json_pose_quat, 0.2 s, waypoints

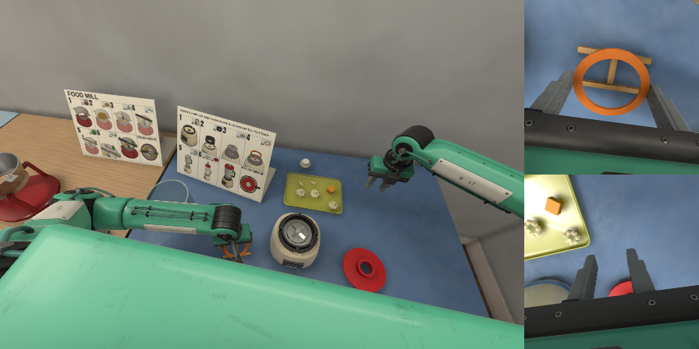R 564 -289 981, 0 0 -100, -4 -100 0, 36. L 314 147 853, 1 0 -100, -32 95 0, 90. Base. Head 12 54. Camera 126 14 1568, 57 12 -82, 20 -98 0
{"right": {"position": [0.564, -0.289, 0.981], "rotation": [0.001, -1.000, 0.022, 0.001], "gripper": 0.036}, "left": {"position": [0.314, 0.147, 0.853], "rotation": [0.004, -0.160, 0.987, 0.001], "gripper": 0.090}, "base": [0.000, 0.000, 0.000], "head": [0.201, 0.951]}

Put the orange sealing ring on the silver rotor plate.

{"left": {"position": [0.315, 0.147, 0.894], "rotation": [0.002, -0.161, 0.987, 0.002], "gripper": 0.086}, "head": [0.204, 0.950]}
